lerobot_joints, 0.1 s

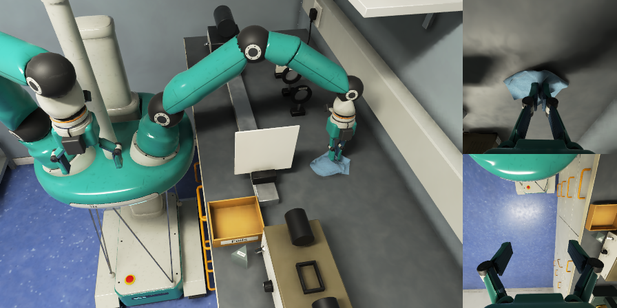R joints -49 27 78 -13 90 51, 368 51 269, 0 0 -100, 0 100 0, 96. L joints 74 23 77 3 58 -77, 217 702 35, 14 0 -99, 0 100 0, 5. Torso joints 535. Camera 872 263 823, -66 11 -74, 16 99 1
{"right_j1.pos": -48.9, "right_j2.pos": 26.9, "right_j3.pos": 78.4, "right_j4.pos": -13.0, "right_j5.pos": 90.1, "right_j6.pos": 50.6, "right_grip.pos": 100, "left_j1.pos": 74.2, "left_j2.pos": 23.4, "left_j3.pos": 76.8, "left_j4.pos": 3.1, "left_j5.pos": 58.2, "left_j6.pos": -76.9, "left_grip.pos": 6, "t1.pos": 535.2}

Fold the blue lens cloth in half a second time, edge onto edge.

{"right_j1.pos": -48.9, "right_j2.pos": 26.9, "right_j3.pos": 78.4, "right_j4.pos": -13.0, "right_j5.pos": 90.1, "right_j6.pos": 50.6, "right_grip.pos": 100, "left_j1.pos": 74.1, "left_j2.pos": 23.4, "left_j3.pos": 76.6, "left_j4.pos": 3.0, "left_j5.pos": 58.4, "left_j6.pos": -76.8, "left_grip.pos": 5, "t1.pos": 535.1}
